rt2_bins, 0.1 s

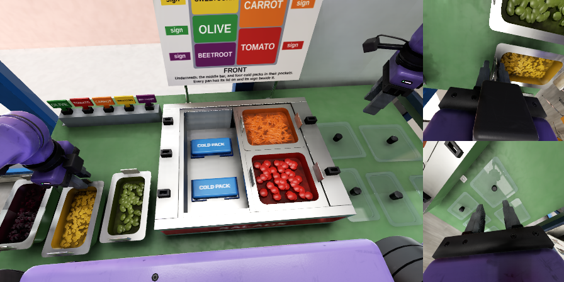R 448 -455 972, -1 0 -100, 87 -50 -1, 40. L 331 325 863, 0 0 -100, -100 0 0, 20. Base. Head -4 58. Camera 119 -5 1359, 53 -4 -85, -7 -100 0

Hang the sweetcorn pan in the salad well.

0 128 128 128 128 128 128 145 128 128 128 128 128 128 200 128 128 128 128 128
